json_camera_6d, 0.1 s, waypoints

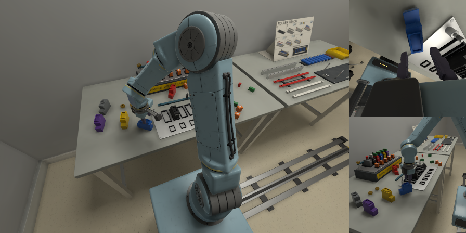R -147 22 670, 0 63 77, 31 -73 60, 43. Base. Head -20 50. Camera 615, 0 -64 -77
{"arm": {"position": [-0.147, 0.022, 0.670], "rotation": [-0.950, -0.241, 0.199, 0.313, -0.734, 0.603], "gripper": 0.043}, "base": [0.000, 0.000, 0.000], "head": [-0.358, 0.872]}

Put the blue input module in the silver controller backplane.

{"arm": {"position": [-0.150, 0.023, 0.675], "rotation": [-0.945, -0.252, 0.208, 0.327, -0.728, 0.602], "gripper": 0.043}, "base": [0.000, 0.000, 0.000], "head": [-0.358, 0.872]}
